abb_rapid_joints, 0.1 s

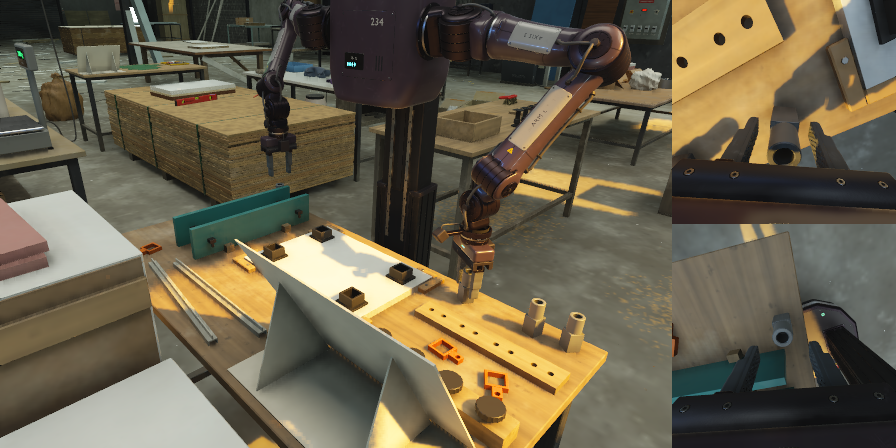R joints 74 127 -136 136 -36 -29 4, 94 -374 127, 0 1 -100, -97 26 0, 56. L joints 67 85 -129 114 -31 -23 -113, 212 379 40, 0 0 -100, -63 -77 0, 57. Torso joints 879. Base. Camera 1128 744 625, -70 -58 -42, -65 76 1
T_ROB_R: MoveAbsJ [74.4,127.2,-135.7,135.7,-36.4,-28.8,4.3], vmax, fine, tool0;
T_ROB_R: g_MoveTo 55.9;
T_ROB_L: MoveAbsJ [67.4,85.0,-129.5,114.1,-30.8,-23.0,-112.6], vmax, fine, tool0;
T_ROB_L: g_MoveTo 56.9;
Set_torso [879.1];
Set_base [0.0,0.0,0.0];

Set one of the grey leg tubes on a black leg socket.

T_ROB_L: MoveAbsJ [67.3,85.0,-129.5,114.1,-30.7,-22.9,-112.7], vmax, fine, tool0;
T_ROB_L: g_MoveTo 16.9;
Set_base [0.0,0.1,0.0];
